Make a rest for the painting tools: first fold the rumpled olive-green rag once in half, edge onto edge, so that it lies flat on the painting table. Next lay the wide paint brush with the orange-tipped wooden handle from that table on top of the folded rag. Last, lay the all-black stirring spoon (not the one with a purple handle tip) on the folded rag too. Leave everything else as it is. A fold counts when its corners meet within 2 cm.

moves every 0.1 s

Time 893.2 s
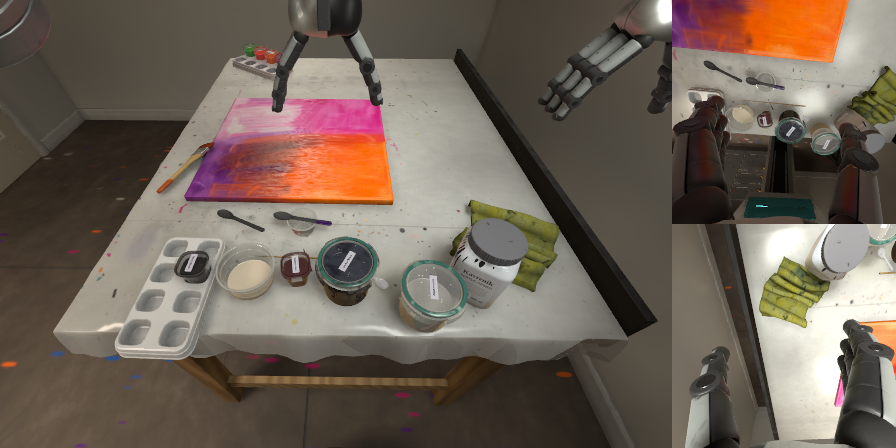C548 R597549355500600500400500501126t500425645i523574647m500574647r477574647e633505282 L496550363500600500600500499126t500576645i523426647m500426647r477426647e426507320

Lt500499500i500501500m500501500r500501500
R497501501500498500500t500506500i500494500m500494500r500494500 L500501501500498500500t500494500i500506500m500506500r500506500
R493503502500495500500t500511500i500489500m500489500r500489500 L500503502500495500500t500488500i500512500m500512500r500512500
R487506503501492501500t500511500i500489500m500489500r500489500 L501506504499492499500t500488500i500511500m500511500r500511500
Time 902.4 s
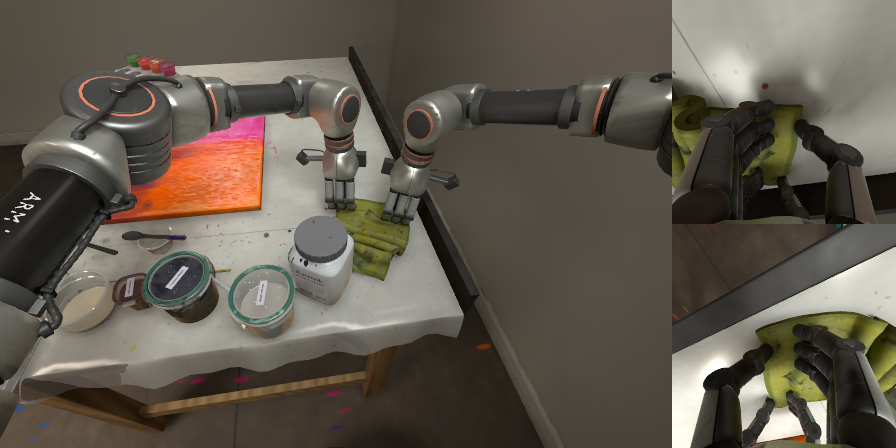C548 R534621371490599502479500402021t500479645i523518646m500518646r477518646e602538321 L505621381510600498520500598020t500520645i523481646m500482646r477483647e436546331

Rt500504500m500496500r500496500 Lt500495500i500503501m500504500r500505500
Rt500504500i500497500m500496500r500496500 L500505501500501499500t500495500i500503501m500504501r500505500
Rt500504500i500497500m500496500r500496500 Lt500495500i500503501m500504501r500505500
R500503501t500504500i500497501m500496500r500496500 Lt500495500i500503501m500504500
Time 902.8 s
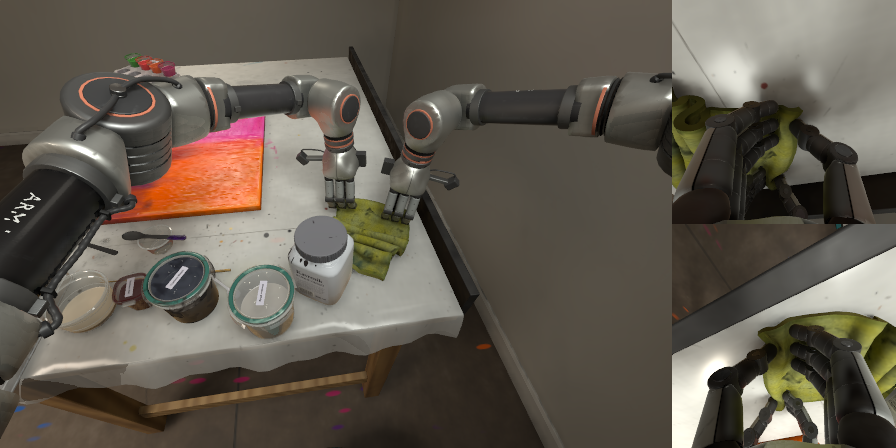C548 R534621371490599502479500402013t500483645i523514645m500514646r477514646e602538321 L505621381510599498521500598010t500515645i523485646m500487647r477489647e436546331

Rt500504500m500496500r500496500 Li500503501m500504500
Rt500504500i500497501m500496500r500496500 Li500503501
R500503502t500504500i500497500 L500504501i500503501
Rt500505498m500498499r500498499 Li500503501
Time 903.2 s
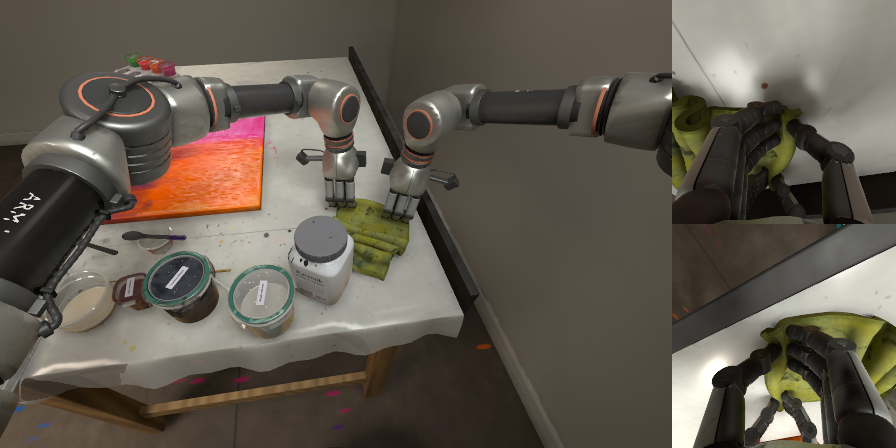C548 R533621371490599502479500402005t500487645i523511646m500510646r477510646e602538321 L505621380510599498521500598005t500512645i523489646m500490647r477490647e436546331

Rt500514493i500494498m500493497r500493497 L500505502t500495498i500500501m500503499r500503499
Rt500521488i500490496m500488495r500489495 Lt500486494i500503498m500507497r500508497
Rt500518491i500492497m500490496r500491497 Lt500483491i500505497m500509496r500510496
Rt500515493i500496499r500495499 Lt500487494i500503499m500507497r500506498
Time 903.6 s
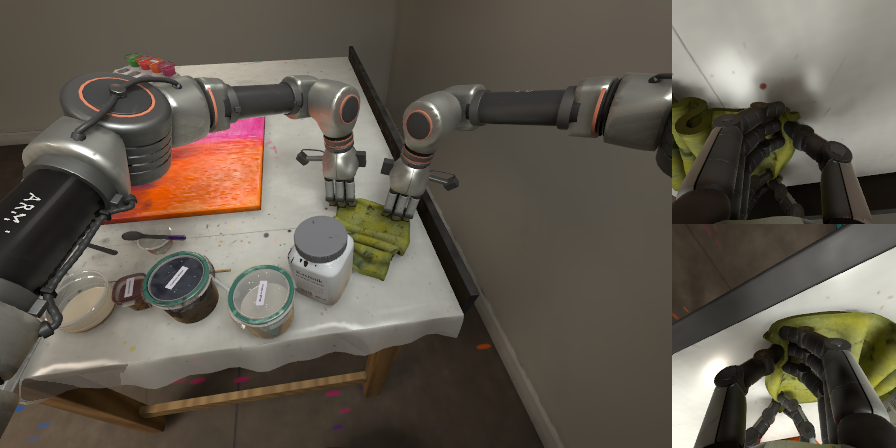C548 R533621371489599502479500402001t500492643i523504643m500511646r477503643e602538321 L505621381510599498521500598001t500508644i523493644m500489646r477497644e436546331

Rt500513494m500490497r500498500 Lt500491496i500500501m500507499r500502500
Rt500512494m500490497 Lt500493497m500506499r500499500
R500500500t500509496i500501501m500492498r500499500 L500502500t500494498i500498501m500505499r500499500
R500494501t500506497i500502501m500493498r500501500 L500496500t500495498r500499500
R500486501t500505498i500503501 L500489501t500496498i500497501
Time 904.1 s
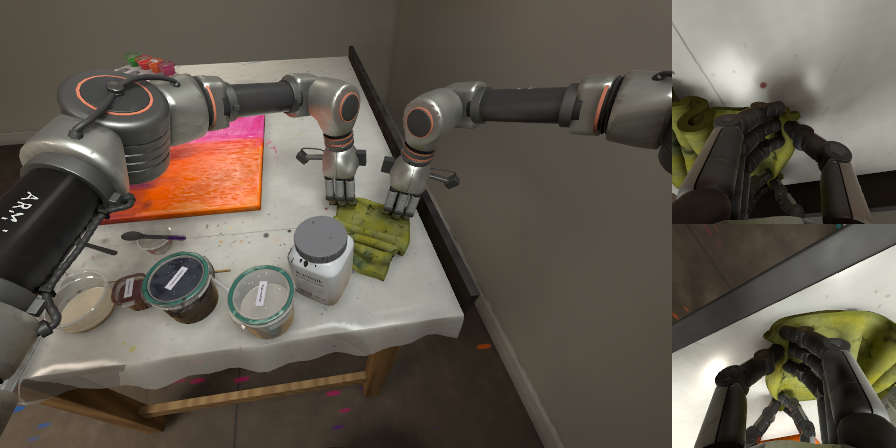C549 R533619370489599502479500402002t500492643i523505644m500511646r477504645e602537320 L505620380510599498521500598001t500509644i523492645m500489646r477495645e435545330

R499482503501499500500t500504499m500494499r500502501 L499483502501499500500
R498481507502498500500t500503499i500502501m500495499 L497480504502498500500t500497499m500504499r500499501
R495482516504495500500t500503499i500502501 L494482508504495500500i500499501
R493484525507492499500 L491484513507492500500
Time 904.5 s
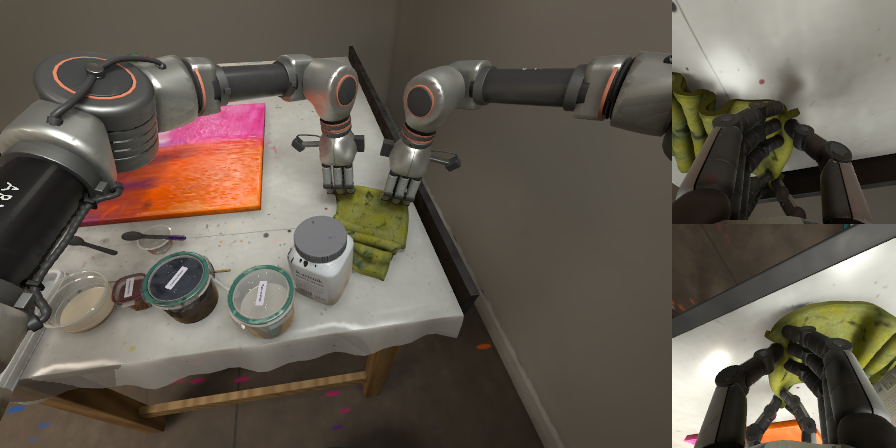C548 R532611376489599506484504401002t500491644i523507645m500511647r477505645e601534321 L503612383510599503516495599002t500509644i523490646m500489647r477494646e433540330

R491484532509490499500t500503499 L489483517509490499500
R489482536510489499500 L488482520510488499500
R489482537511488499500 L487482521510488500500
R490484538511488499500t500503499r500501500 L488484522510489500500
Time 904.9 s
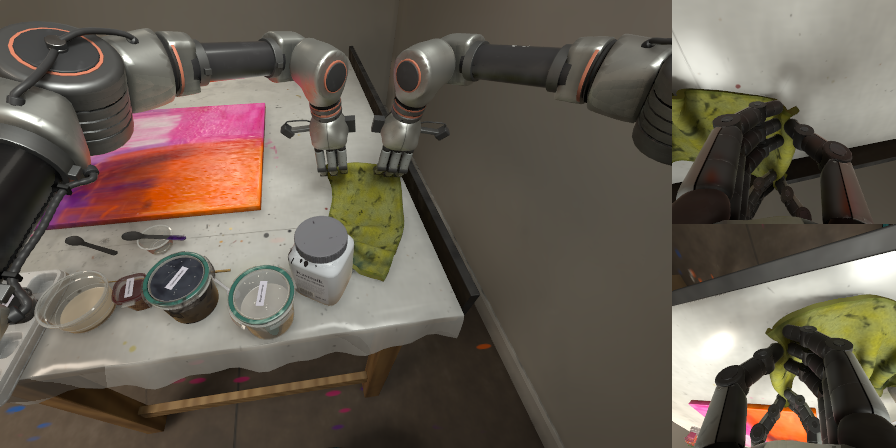C548 R527603392489598519502519402002t500491644i523508645m500511647r477506645e594533323 L497604393509598519498481598002t500509644i523490646m500489647r477494646e429534329

R491488537511491500500 L490488525510491500500
R492493536511494500500 L491492527510494500500
R492497535511497501500 L492496529511497500500
R493500534511499501500 L493499531511499501500
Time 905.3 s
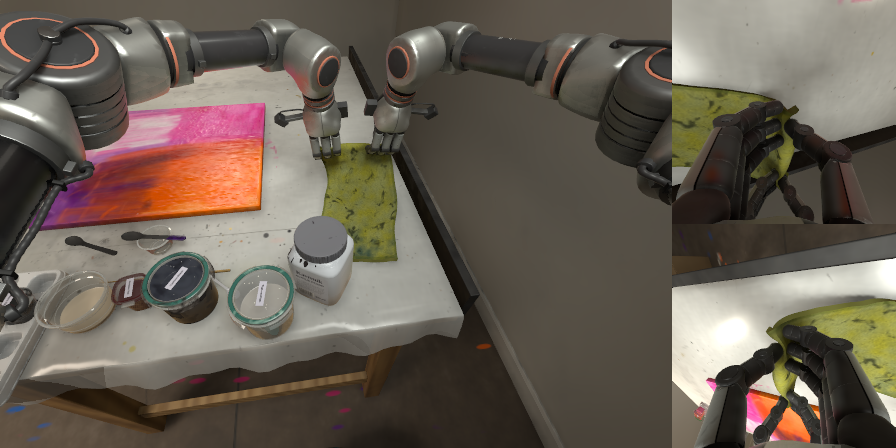C548 R524600408486594532509533406002t500490644i523508645m500510647r477507646e586535326 L493601405507593535491466593002t500509644i523490646m500490647r477494646e429531329

R494502534512500501500t500503499 L494502532511500501500
R495503534512500501500 L495504533511500501500
R495504534512500501500 L495504533511500501500
R495502529510501501500t500503499m500496499 L495502528510500501500
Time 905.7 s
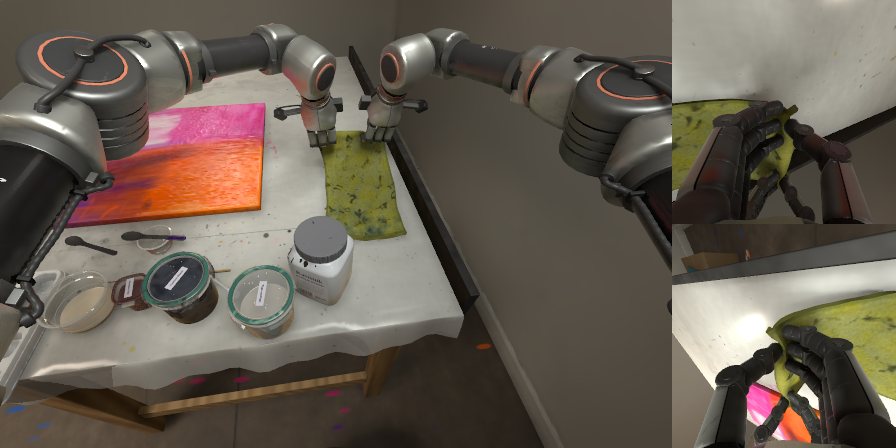C549 R521601423485587547509548413002t500490645i523508645m500510647r477507646e579540328 L491602420505587549491452587002t500509644i523490646m500490646r477494646e433536329

R498495507501501500500 L498495506501500500500
R501487483491500499500 L502486483491500499500
R503482468486500499500 L503481468486500499500
R504483462484500499500r500499500 L504483461483500499500
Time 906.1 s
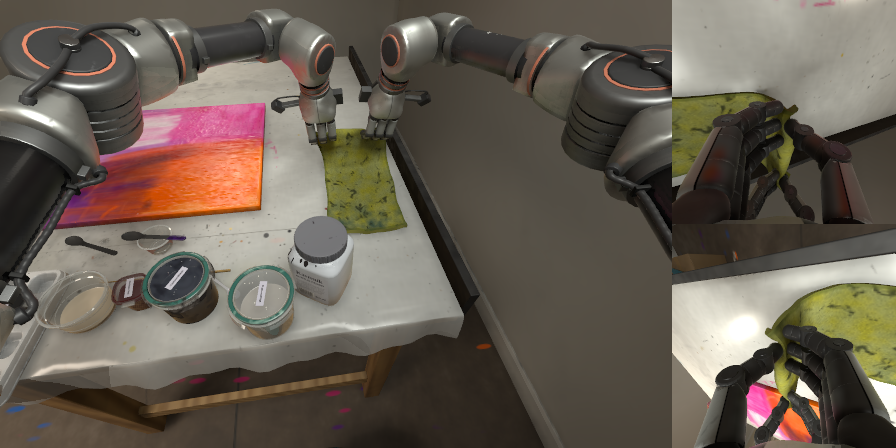C548 R522596415486593535509536407002t500490645i523508645m500510647r477507646e578537328 L491596412506593537491464593001t500509644i523490646m500490647r477494646e433533329

R504489460483500498500e509485496 L504489460483500498500
R504496460484500498500e510487496 L504496460484500498500
R504502459485500498500 L504502459485500499500
R504505460486500499500 L504505460486500499500e491497499
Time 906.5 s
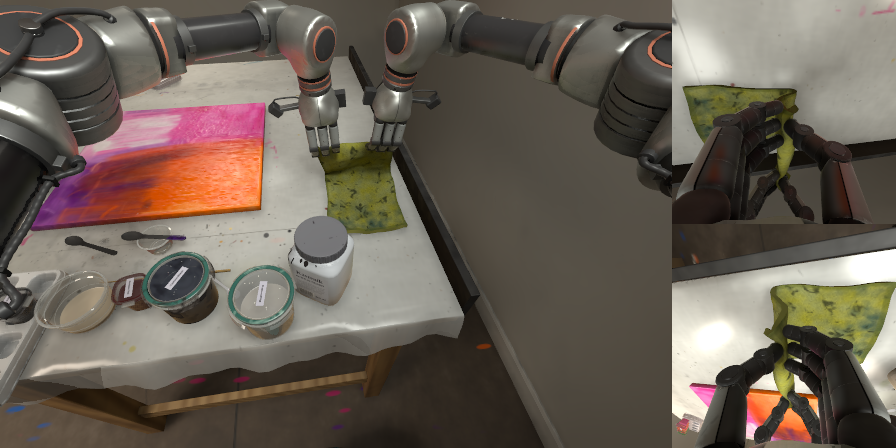C549 R523594396488598514510515402002t500490645i523508645m500511647r477506646e584532326 L493595393509598516490485598001t500509644i523490646m500489647r477494646e428530328

R504505468489500499500 L504505468489501499500
R502505479492500499500 L502504479492501499500
R501504489 L500503489
L500502497498500500500
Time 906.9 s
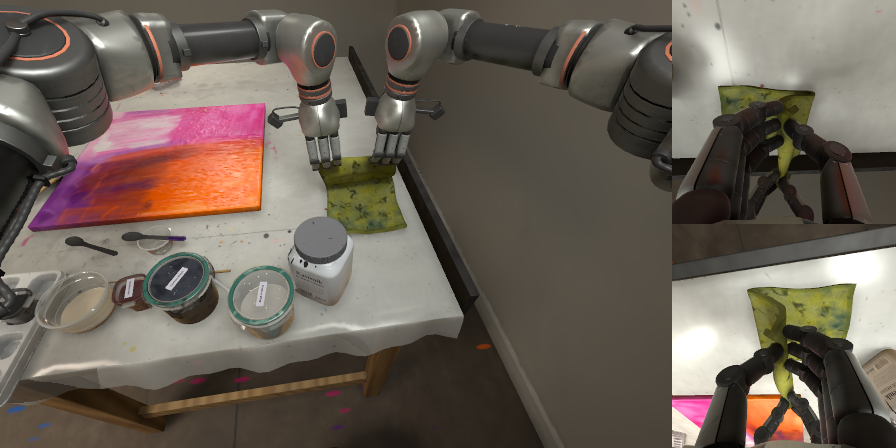C549 R524596388489599505510506401002t500491644i523508645m500511647r477506646e587532325 L494597385510599507490494599001t500509644i523490646m500489647r477494646e425530328

R500500499499500500500
hold
hold
hold
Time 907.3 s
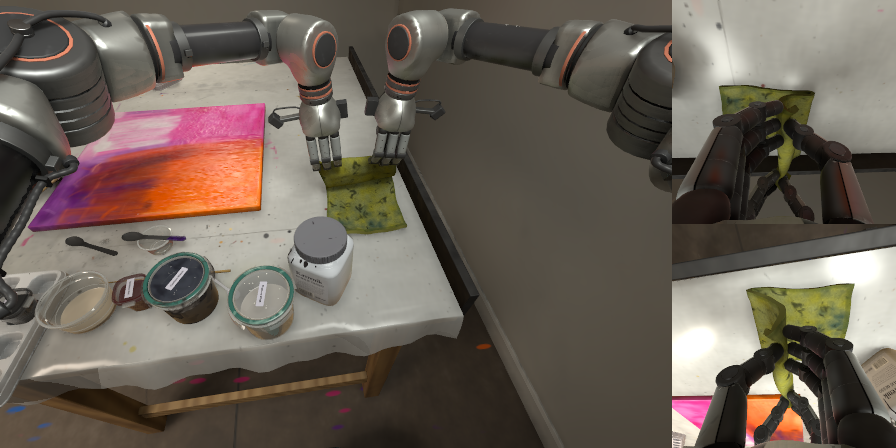C548 R524596388489599505510506401002t500491644i523508645m500511647r477506646e587532325 L494597385510599506490495599001t500509644i523490646m500489647r477494646e425530328

hold
hold
hold
hold
hold
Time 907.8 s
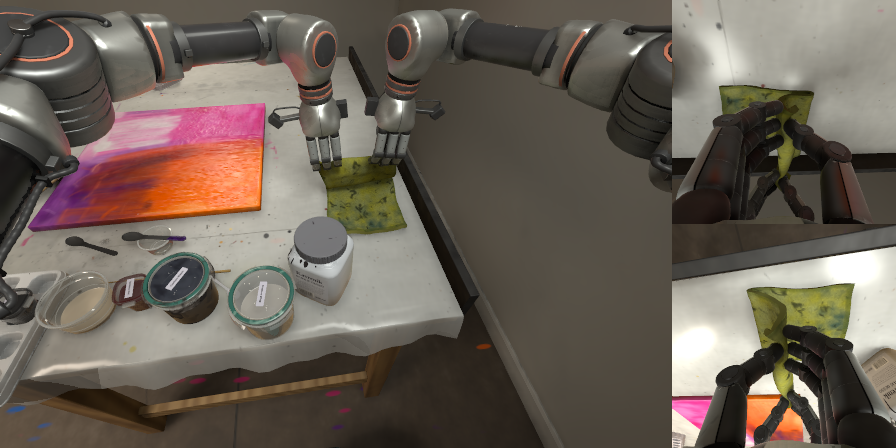C548 R524596388489599505510506401002t500491644i523508645m500511647r477506646e587532325 L494597385510599506490495599001t500509644i523490646m500489647r477494646e425530328

R503505496497500500500 L502504496497500500500
R507510491494499500500 L505509491494499499500
R510515487492499499500 L508514487492499499500
R511517483490499499500 L509517485490500499500
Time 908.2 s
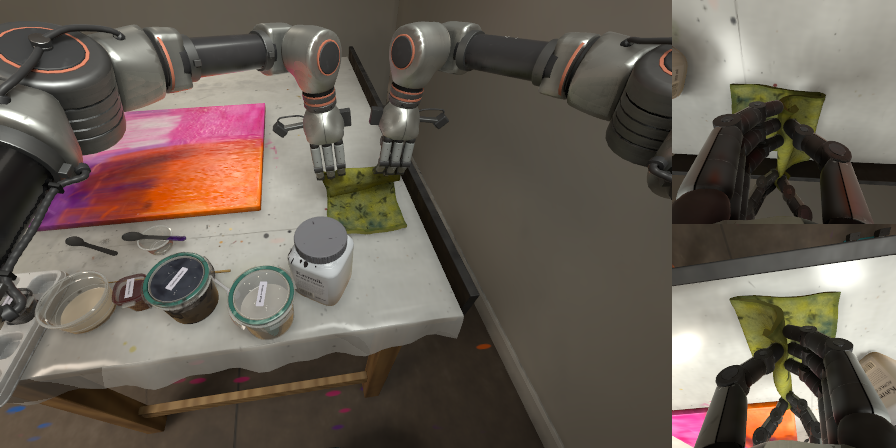C548 R527601383490599495511496401002t500491644i523508645m500511647r477506646e588534325 L496601381511599497489504599001t500508644i523490646m500489647r477494646e427533329

R510518483489500499500 L509517485489500499500
R509518486489500499500m500495498 L508517486490499499500
R506516489492499499500 L505516489493499499500
R504516491496499500500 L503516492496500500500
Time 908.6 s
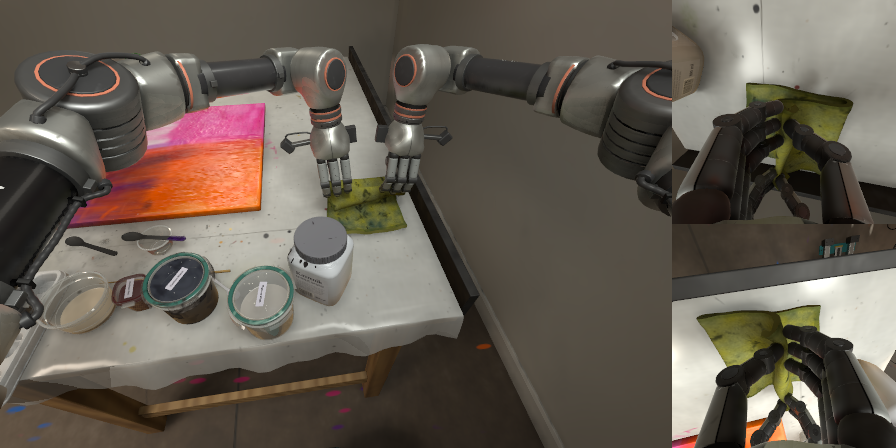C549 R531609377491598482512483402002t500491644i523508645m500511647r477506646e589540325 L499609375512598484489517598001t500508644i523490646m500489647r477494646e430540330

R503516492497500500500 L502516493498500500500
R502516493 L501516493498500500500
R500515495498500499500 L500515494498500500500
R500513496498500499500 L500513496498500499500
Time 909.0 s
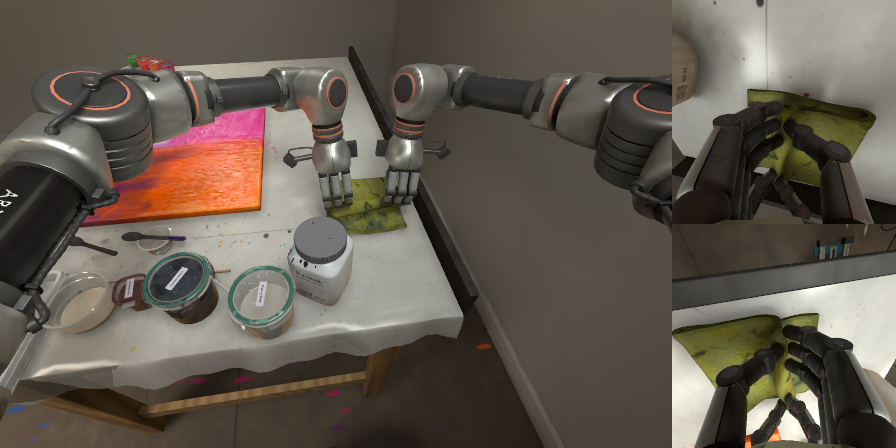C548 R531615375492597478511479403002t500491644i523508645m500511647r477506646e590543326 L500615372512597481489520597001t500508644i523490646m500489647r477494646e430544330

L500507498
R500502499
hold
hold
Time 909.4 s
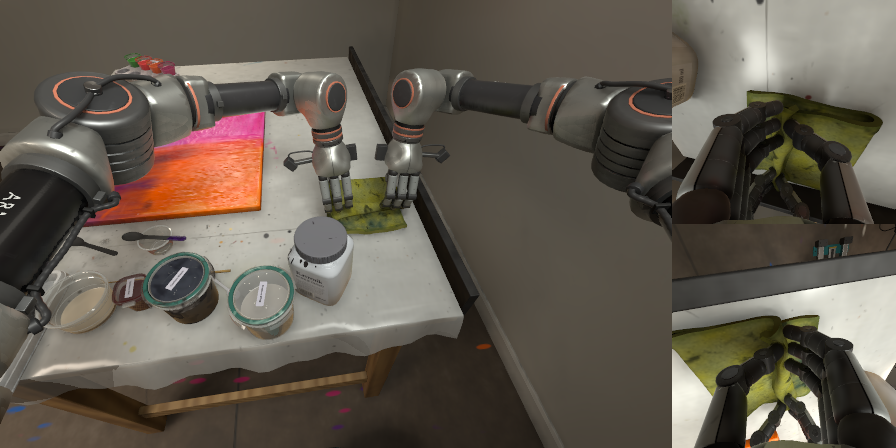C548 R531617374492597478511479403002t500491644i523508645m500511647r477506646e590544326 L500616372513597481489521597001t500508644i523490646m500489647r477494646e430545330

hold
R500492501 L499492501
R499483502 L498483502
R498478504 L498478504
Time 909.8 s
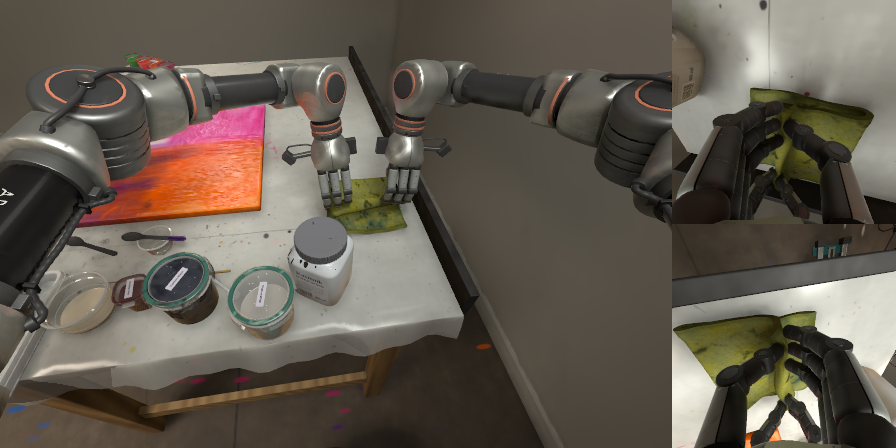C548 R531612375492597478511479403002t500491644i523508645m500511647r477506646e590543325 L500612372513597481489521597001t500508644i523490646m500489647r477494646e429543330

R496478507502500501500 L497478507502500501500
R494479512508501501500 L495479511507501501500
R493480516513501501500 L494480515513501501500
R492479520516501502500 L493480519516501502500
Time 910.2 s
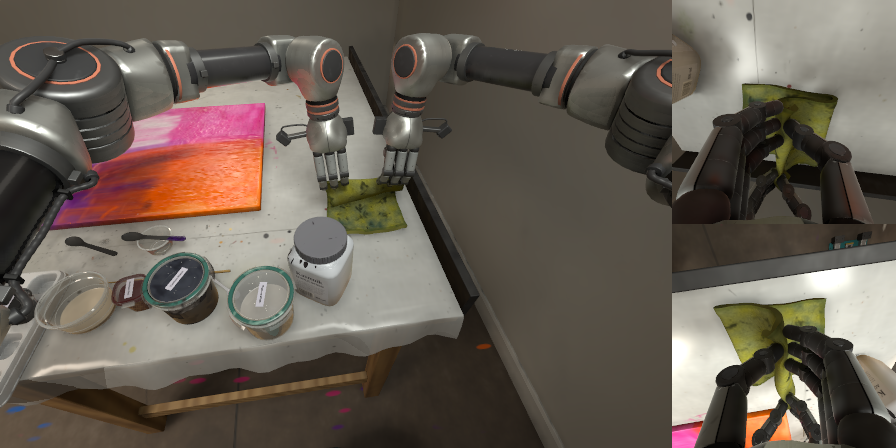C549 R528603381490599492510493401002t500491644i523508645m500511647r477506646e590537325 L497603378511599494490507599001t500508644i523490646m500489647r477494646e427536329

R491480525516501502500 L492480524516501502500
R491482532515501501500 L492482530515500502500
R491486537514500501500 L493486536514500501500
R493489540513500501500 L493490540513500501500
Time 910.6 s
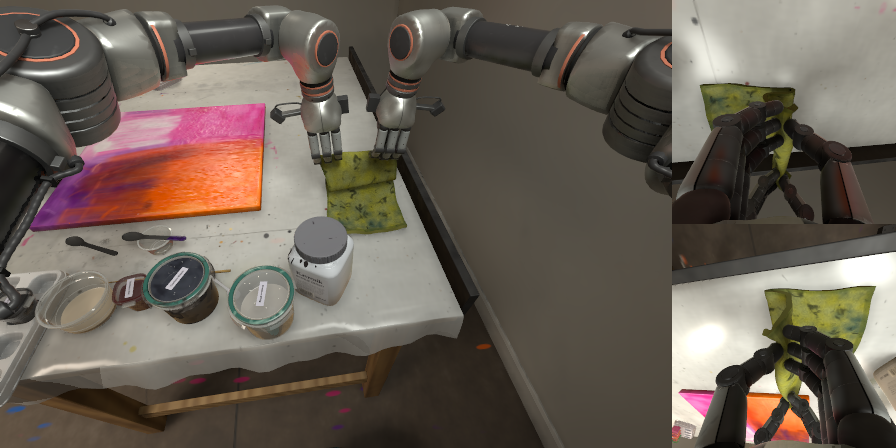C548 R524595396488598513510515402002t500490645i523508645m500510647r477506646e587533325 L494595393509598516490485598001t500509644i523490646m500489647r477494646e427530328

R494493540513500502500 L494493540513500501500
R495500538515500502500 L495499538514500501500
R496507535516501501500 L496506535515500502500
R496513532516501501500 L497513532516500502500
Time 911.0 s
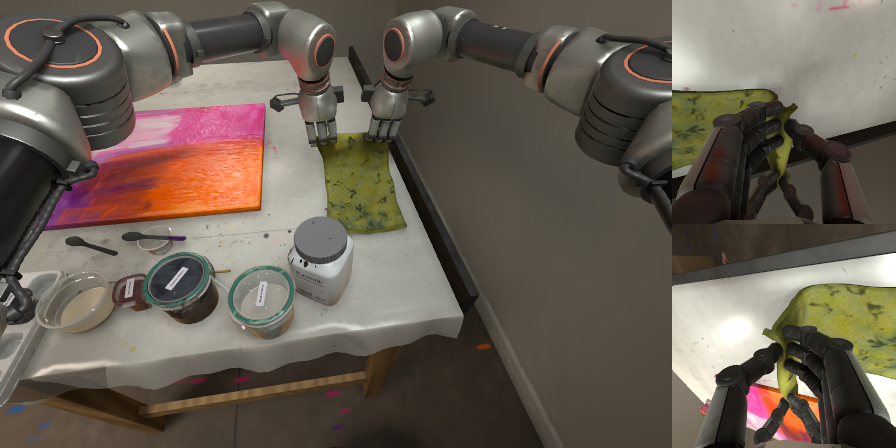C548 R522596413486593534509535407002t500490645i523508645m500510647r477506646e581535327 L491596410506593536491465593001t500509644i523490646m500489647r477494646e431532329

R497515529515500501500e497508502 L497516528515500501500e505504501
R499513522512500501500e499508501 L498514521512500501500
R499508512e499506500 L499507512
R501496494496500500500e499498500 L501496494496500499500
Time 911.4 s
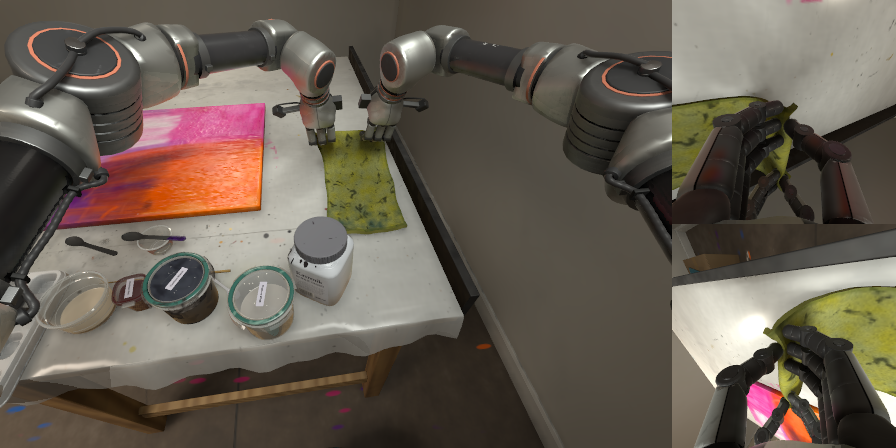C549 R521600420485588545508546412002t500490645i523508645m500510647r477506646e579539327 L490600417505588547492454588001t500509644i523490646m500489647r477494646e433534329

R502486478488500499500e501488498 L502486478488500498500
R503483469484500498500 L503483469484500499500
R503487466482500498500 L504487466482500499500
R504495463483500499500 L505496463483500498500
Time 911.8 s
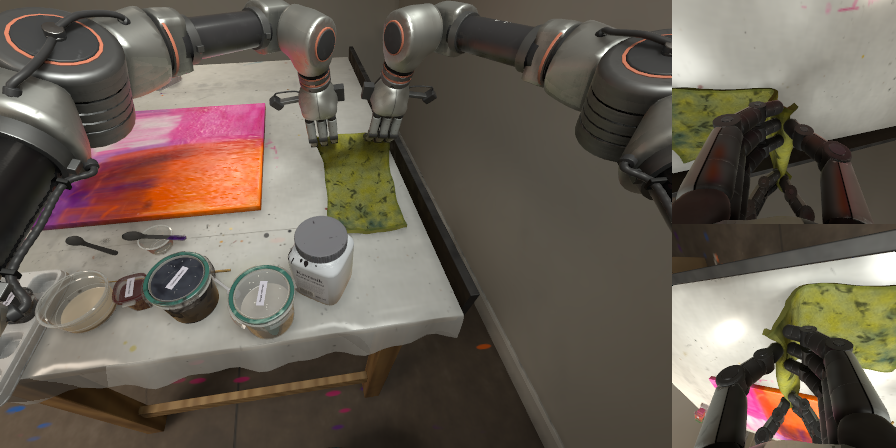C548 R523594407487596524509525404002t500490645i523508645m500510647r477506646e580534327 L492594404508596525491475596001t500509644i523490646m500489647r477494646e431531329

R506503461484500499500 L506503461484500498500
R507508461485500499500 L506508461485500499500
R506512462485500499500 L506511464485501499500
R507516467486502499500 L506515471486502499500
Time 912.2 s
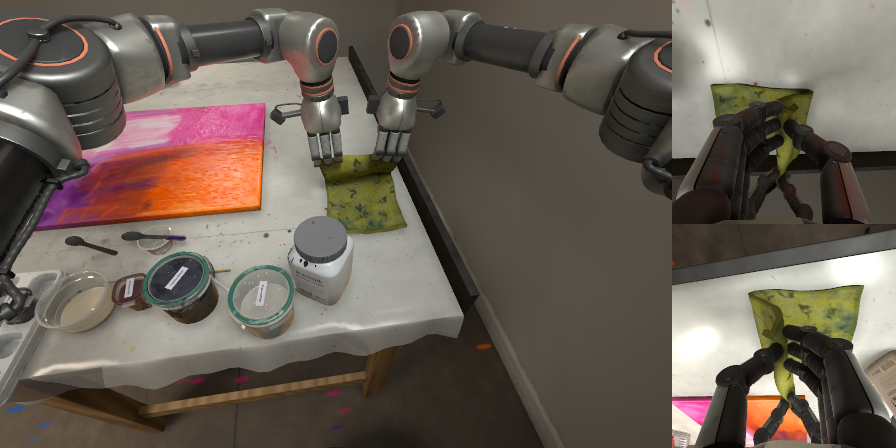C548 R525597390489599503508504400002t500491644i523508645m500511647r477506646e586533326 L495597387510599505491496600001t500508644i523490646m500489647r477494646e428531329

R507518472487503499500 L505519478487503499500
R507520476487503499500 L505520482487504500500
R506520479487504499500 L505520485488504500500
R505518484490503500500 L504518488491503499500
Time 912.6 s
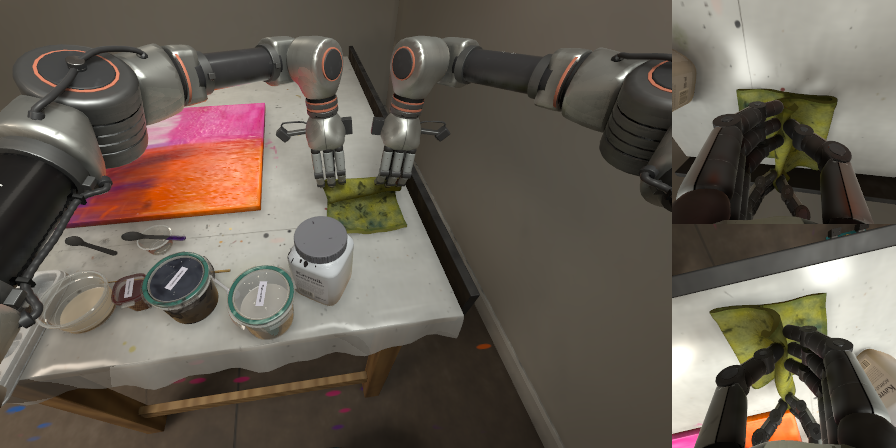C549 R528606379490598486503486401002t500491644i523508645m500511647r477506646e589538325 L497606379510599487497514599001t500508644i523490646m500489647r477494646e431539330

R503517488494501500500 L503517490494502499500
R502517491496500500500 L501517492496500500500
R501518492497500500500 L500517493497500500500
R501517494497500500500 L500517494497500500500
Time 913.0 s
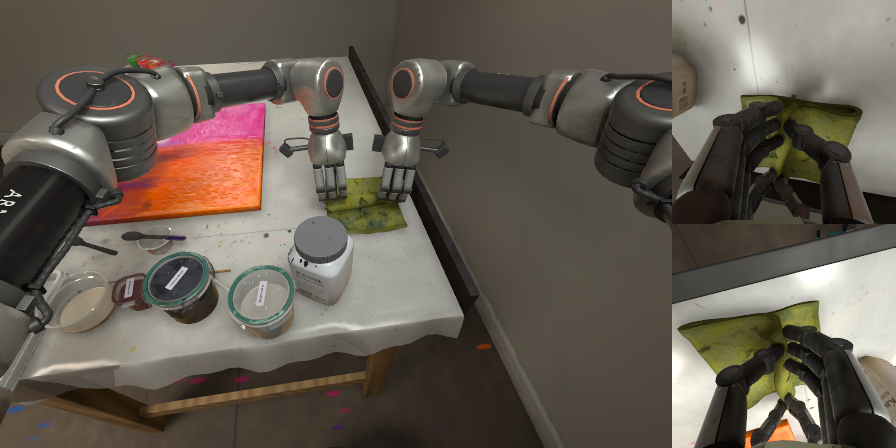C548 R529613375489598481502481402002t500491644i523508645m500511647r477506646e590543326 L497613376511598481498520598001t500508644i523490646m500489647r477494646e431544330

R500514495 L500514495
R500508497499500500500 L500508497499500500500
R500502499
L500500500
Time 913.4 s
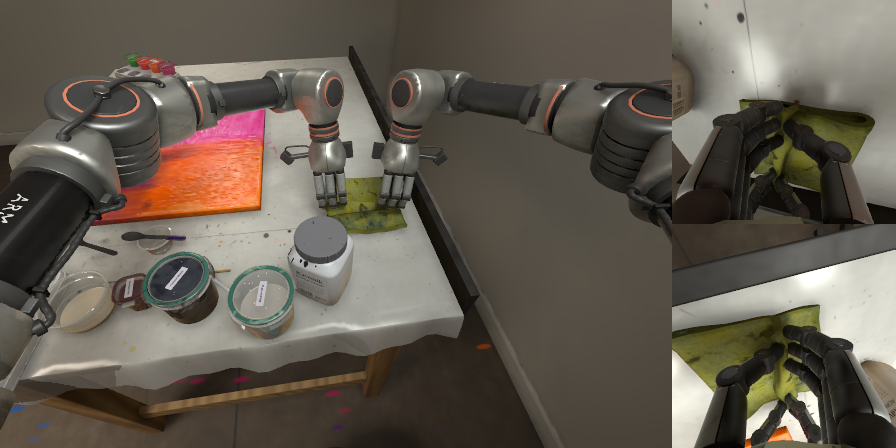C548 R529616374489597479502479402002t500491644i523508645m500511647r477506646e590545326 L497616375511597479497521598001t500508644i523490646m500489647r477494646e431546330

hold
hold
R500500498
R500500496
R501499495t500499500i500503501m500499499r500503501 L500499498t500502500i500497500m500501499r500497500
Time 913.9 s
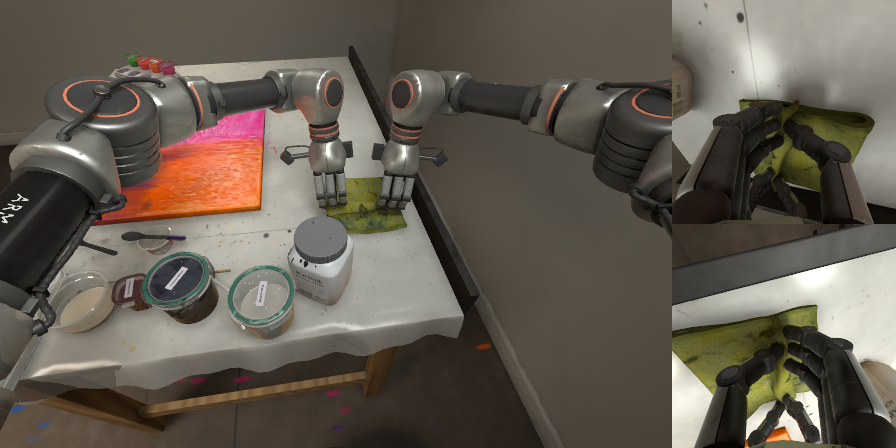C548 R529616373489597479502479402002t500491644i523508645m500511647r477506646e591545325 L497616375511597479497521598001t500508644i523490646m500489647r477494646e432546330

R501498495t500492500i500509501m500505499r500510501 L500498496t500509501i500493501m500495500r500490501
R501497495t500487500i500512501m500510499r500514500 L500498495t500514501i500490501m500491500r500486501
R500498495t500488500i500510500r500512500 L501498495t500513501m500490500r500488501
R500498495i500506500 L501498495i500495500
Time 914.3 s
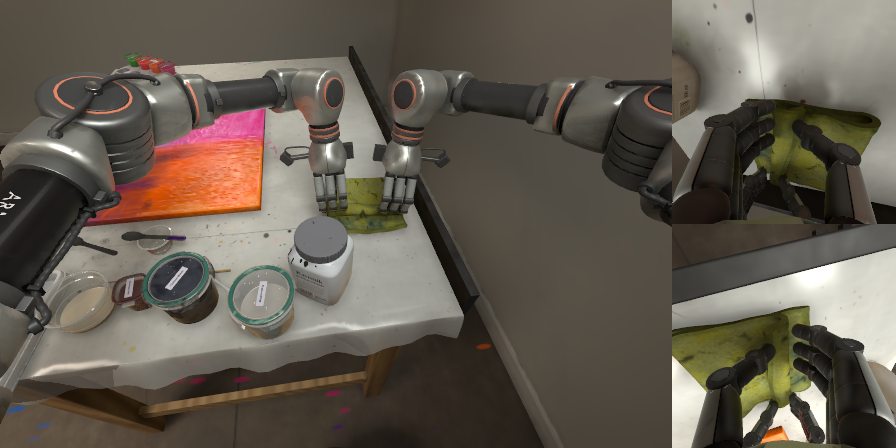C548 R529615371489597479502479402021t500480644i523519646m500519646r477519646e593544325 L498615372511597479497521598021t500520645i523481647m500481647r477481647e430545330

R500498495 L501498495t500504500m500497500
R500498495 L500498495
R501498496 L500498496
R501497496 L500497496
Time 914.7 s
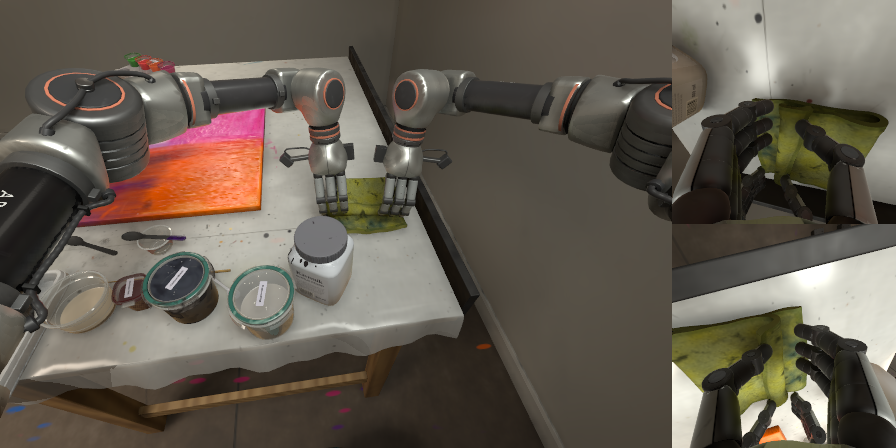C548 R530614369489597479502479402026t500477645i523520646m500521646r477521646e594543324 L498615370511597479497521598025t500522645i523479647m500479647r477479647e429544330

R500494497 L500494497
R500486498 L500487498
R500479498 L501480498
R501475498 L500476498
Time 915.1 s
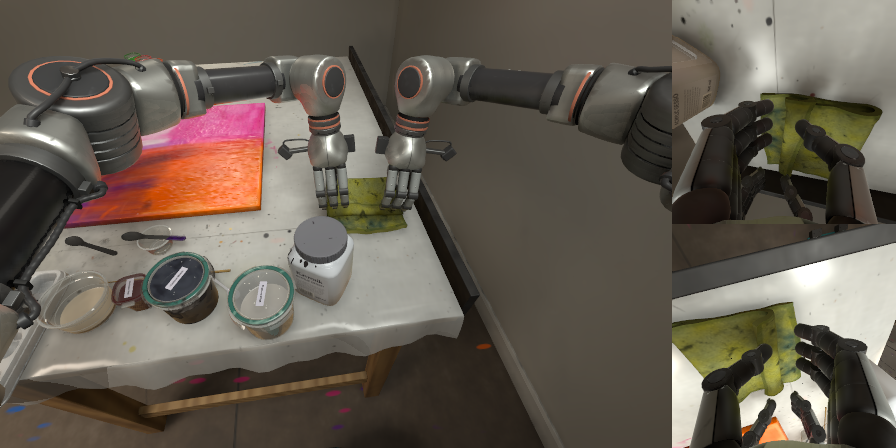C548 R530608368489597479502479402026t500477645i523520646m500521646r477521646e596540323 L498608369511597479497521598025t500522645i523479647m500479647r477479647e428541330

R501474499e500484498 L500475498
R502473501 L499474499
R503471502 L496472501
R508465504 L492466504
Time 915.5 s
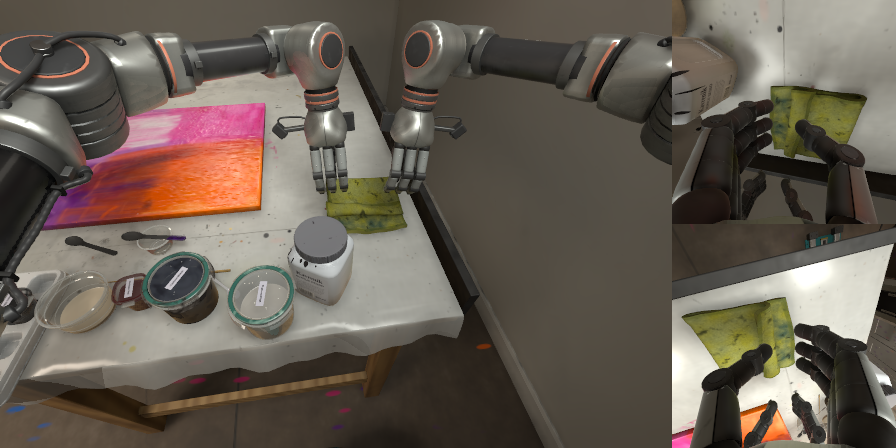C548 R531595368489597479502479402026t500477645i523520646m500521646r477521646e596533322 L497596369511597479497521598025t500522645i523479647m500479647r477479647e426535329

R514459504 L488461507t500502500i500498500m500498500r500498500
R524463495502499498500 L481465509500497500500t500504500i500496500m500496500r500496500e491480495
R534472484505498497500 L476473510500494501500t500504500i500496500
R540482475506498497500 L475484510499489501500
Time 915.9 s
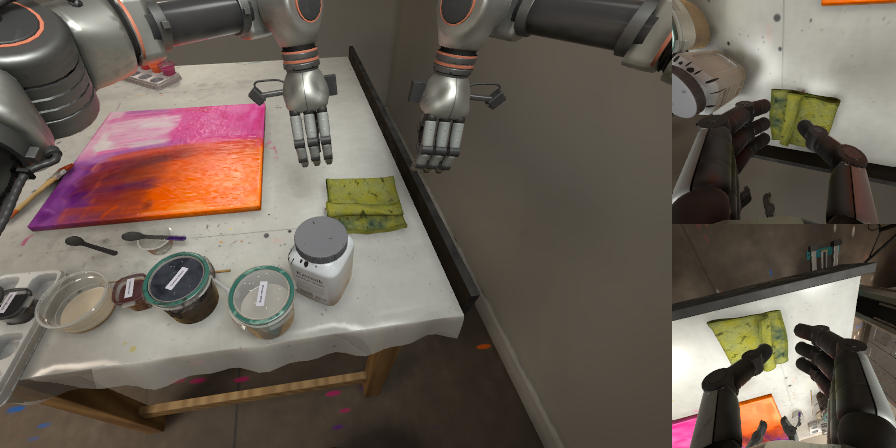C548 R543580364492598484504485401026t500477645i523520646m500521646r477521646e605525317 L488582374512597480491521597032t500526645i523476647m500476647r477476647e423527327

R543489470506497497500 L476493510499484501500
R543493469506497497500 L474498511499482501500
R541494469506497497500e541492464 L471499511499482501500
R539494470505497496500 L469498512499482501500
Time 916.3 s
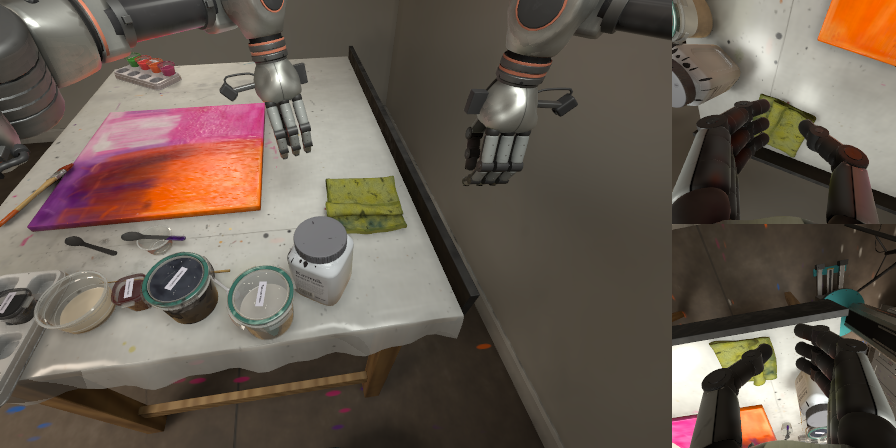C549 R562577351497600495508495400026t500477645i523520646m500521646r477521646e624521302 L476581378516597482465522591033t500526645i523475647m500475647r477476647e414526325

R537494472505498496500 L468498512499482501500
R529495479504499498500 L468499512499482501500
R518497486502499499500 L469499512499482501500
R508500494 L469499513499483501500
